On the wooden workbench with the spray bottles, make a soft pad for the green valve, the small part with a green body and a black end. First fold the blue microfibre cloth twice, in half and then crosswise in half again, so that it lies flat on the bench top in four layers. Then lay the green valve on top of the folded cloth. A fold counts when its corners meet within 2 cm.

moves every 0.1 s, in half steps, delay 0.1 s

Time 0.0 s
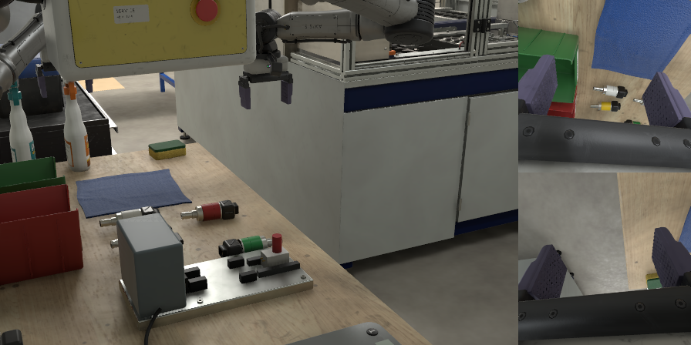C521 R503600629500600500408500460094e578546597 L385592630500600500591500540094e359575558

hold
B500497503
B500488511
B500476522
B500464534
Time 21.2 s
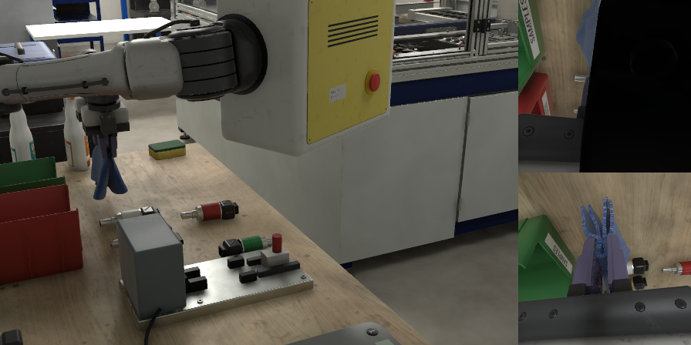C521 R405620621503600493592500538010e482587644 L414620598497600507592500538010e386563520

hold
hold
hold
hold
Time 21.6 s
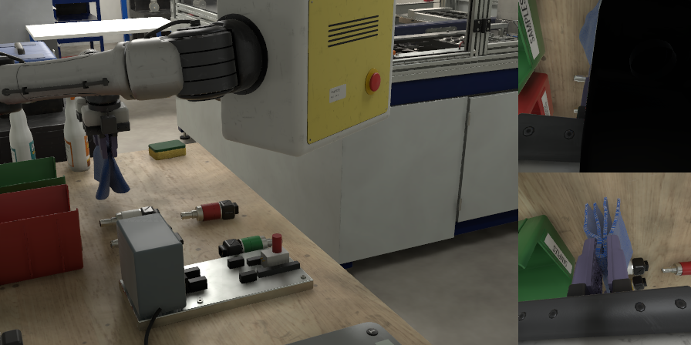C521 R405620621503600493592500538010e482587644 L414620598497600507592500538010e386563520

hold
hold
hold
hold
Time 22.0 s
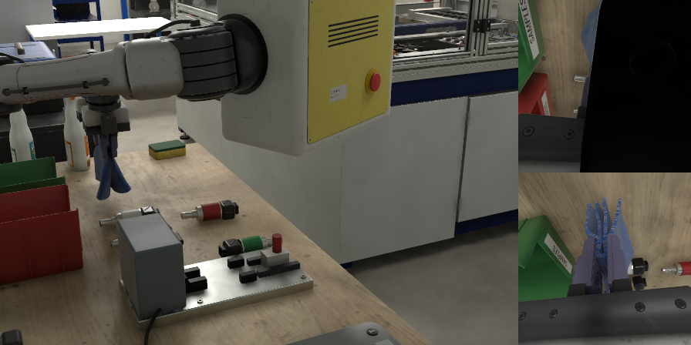C521 R405620621503600493592500538010e482587644 L414620598497600507592500538010e386563520

hold
R500502503487500530500 L501504502487500530500
R501508504474500562500 L504510502474500562500
R510520510464500582500 L513520508467502582500
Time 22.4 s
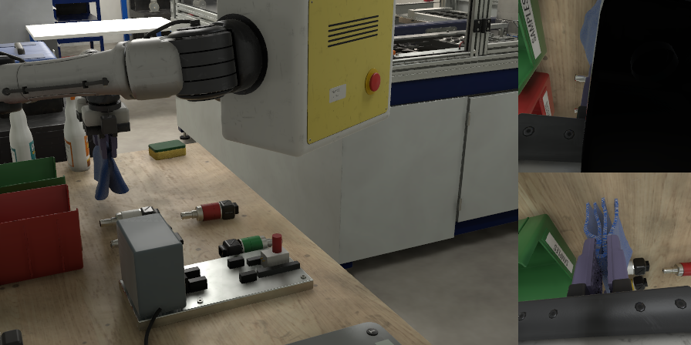C521 R404620621496599490592507538010e484589646 L414620598490599504592508538010e386562522

R516530508463500588500 L518530507463500588500e556480651
R516540505465500584500 L518540504465500584500e578470664
R522548509468500574500 L520546507468500574500e593486653
R532556516476502555500e611578482 L530552513478500554500e592506626
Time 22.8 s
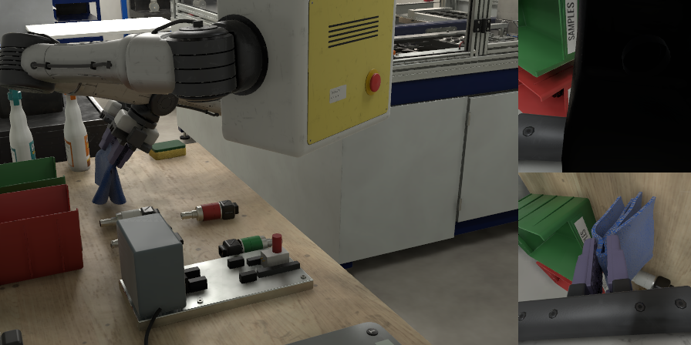C521 R407626622444577468571564530010e510610653 L417626599438576483571564529009e397557551

R543560520486502535500 L542558516487500532500e582530593
R552558523 L553558520494500515500e570546567
R560546527498500507500 L562550526
R570538533 L570538530
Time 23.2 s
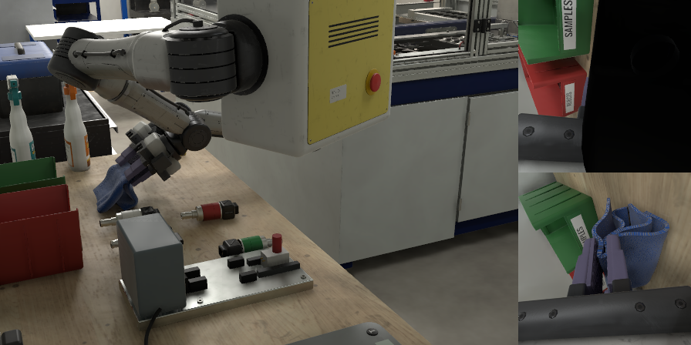C521 R415638625426555461551584521010e530622651 L425638602420554475551584521009e414562571

R576530531 L576528531
R572518529 L573518528
R558508524500500500528 L560510523498500501529
R532500516 L535500514
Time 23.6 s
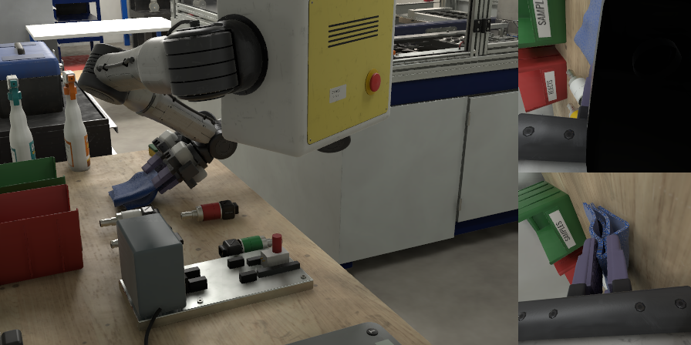C521 R430644632425554461550584520010e546622654 L439644609420554475551584521009e425571579

R513498508 L514496505
hold
hold
R500500500 L501500502
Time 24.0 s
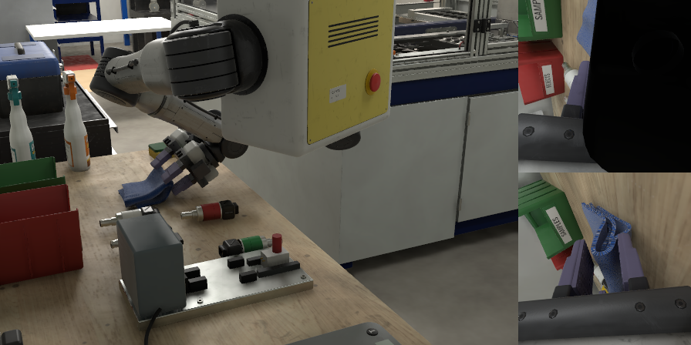C521 R435644634425554461550584520034e551622656 L444644610420554475550584520032e429572581

hold
hold
hold
R503496500 L501498502503500500500
R507494502 L505494504
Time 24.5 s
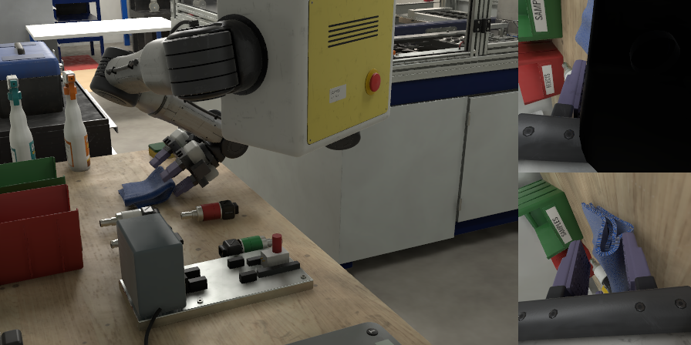C521 R435644634425554461550584520038e551622656 L444644611420554475550584520038e429572581

R514488505 L512488506
R520482507 L522482509
R524474509 L526474511e515484514
R525468514 L529466508e516480515
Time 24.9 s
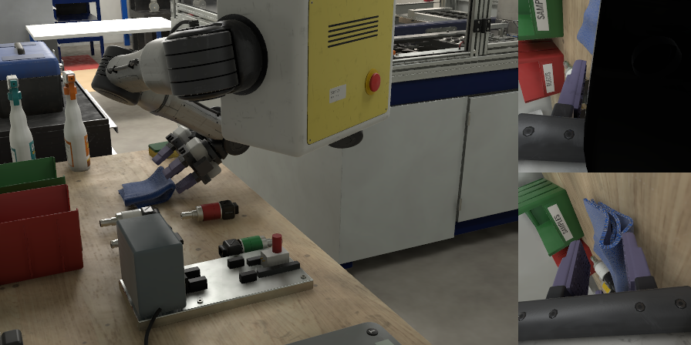C521 R437642635425554461550584520038e553620657 L446642612420554475550584521038e430571582

R522452523 L530452500e511464514
R517440530502498499500 L531440492502500499500e509446516
R514446525507498490500 L524448492510496490500e495438506
R512460516515498476500 L514466495519492478516e478442494
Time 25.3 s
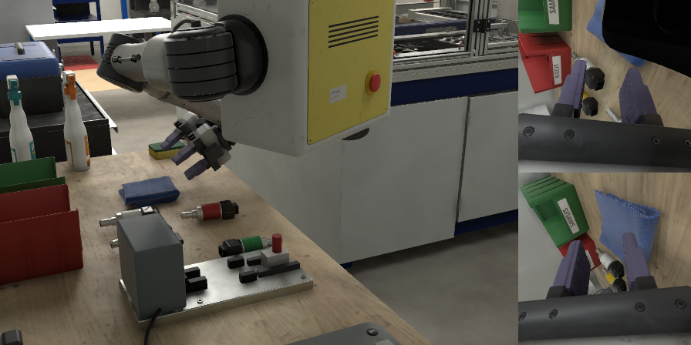C521 R442632639426554461550584521038e557616661 L453632612420554476550584521038e432564585

R520468513522498466500 L508474494528484467500e454460475
R528468521526496458500 L511470494532480459500e438468461
R541474532530496453500 L518466494534478455500e435458456
R549482536528496451500e479468526 L524468492534476452500e438462451
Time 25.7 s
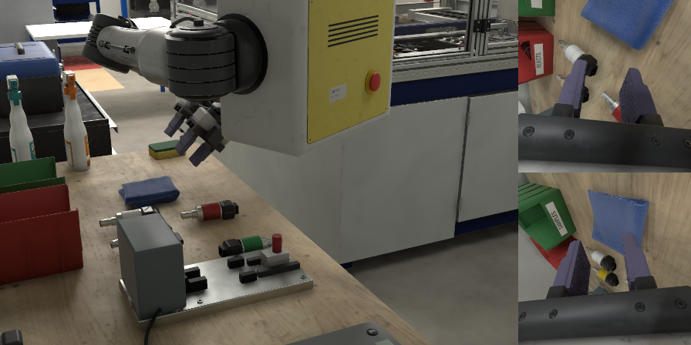C521 R446625642440574468566568532038e553607669 L456625611435574480563566540042e424554581

R555492536528496451500e477452532 L528470487530474450500e436486445
R555498534528494451500 L531474482527472450500e434508439
R556500541528494451500 L534480482524472449500e439540436
R553502538525494454500 L537484480521472452500e444550435
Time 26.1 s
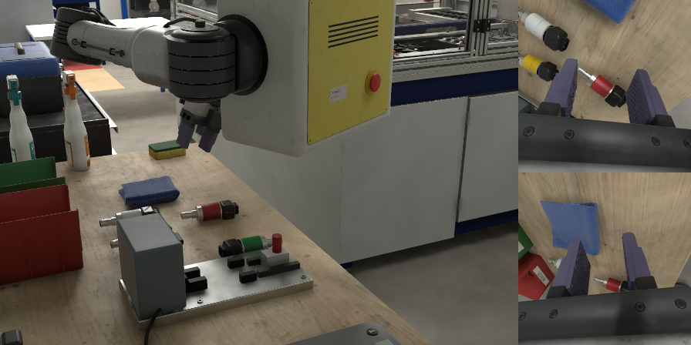C521 R457622650470594485583534545038e548597676 L461619608468594491571531564054e411550570

R547504530520494460500 L532492479516476458500
R534502522514496469500e487472512 L524494485512482469500
R518502514510498483500e492478509 L512498493505490484500
hold
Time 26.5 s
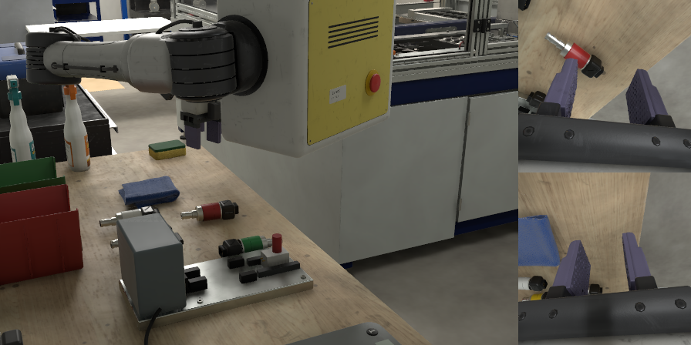C521 R466622656497600498586503551038e545591678 L468616604497600500564502577054e402559559

hold
hold
hold
hold
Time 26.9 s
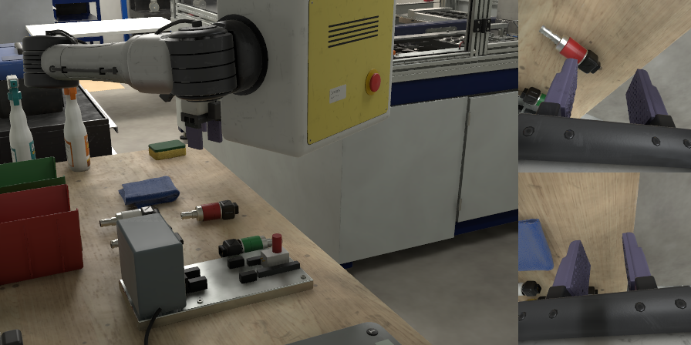C521 R467623657500600501586500551038e544590679 L468616604500600500562500578054e402560558

R476502485500502500471
R449504468e441500492
R418508451500504500500e412494486
R406514445500506500500e399500476
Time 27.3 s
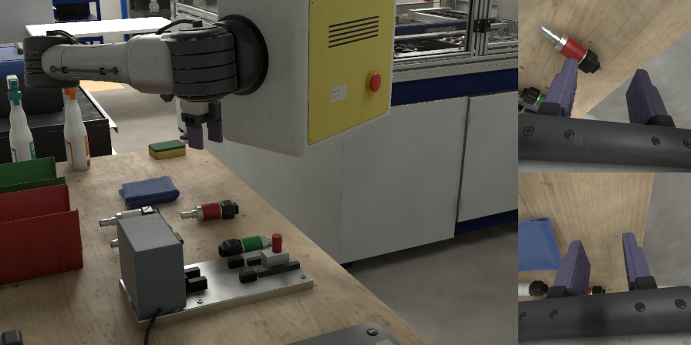C521 R460623653500600501587499550037e539590678 L468616604500600500562500578054e402560558

R401520442498508501500
R402526439498508501500
R403530440500506500500
R401534442500506500500
